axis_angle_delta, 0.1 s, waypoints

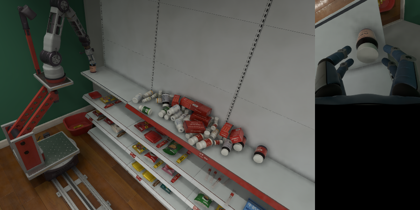R 620 98 116, 22 -5 -97, 33 94 3, 75, tips 18 -46 146, 18 45 147, -18 45 147, -18 -45 147. Base. Camera -396 -1686 952, 64 53 -56, 68 -73 9

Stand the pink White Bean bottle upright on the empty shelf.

position: -0.5 0.0 4.8; gripper: 10.8; thumb: 0.0 -1.8 0.0; index: 0.0 1.7 0.0; middle: 0.0 1.7 0.0; ring: 0.0 -1.7 0.0
base: 0.0 0.0 0.0
